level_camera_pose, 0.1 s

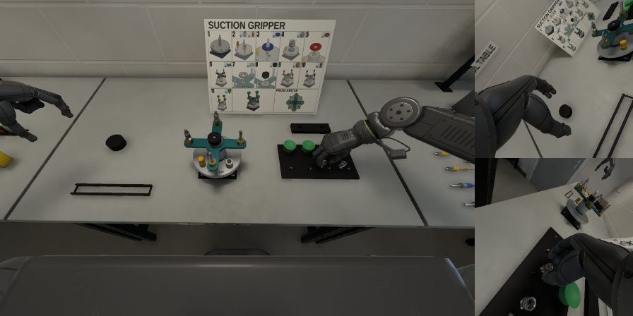R 270 453 280, 0 100 0, -100 0 0, 26, tips 12 20 105, 20 59 106, 5 58 106, -8 33 56, -18 33 50. L -398 271 259, 0 100 0, -42 0 -91, 64, tips 12 -1 105, 20 -78 105, 5 -78 105, -9 -34 56, -18 -33 50. Base. Head 0 57. Camera 493, 0 84 54, 100 0 0
R568613320500600500400500500026t500500500i500500500m500500500r500500500l500500500 L400568315500600500458500409064t500500500i500500500m500500500r500500500l500500500 B500500500 E500500

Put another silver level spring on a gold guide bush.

R568615320500600500400500500026 L400568315500600500458500409065
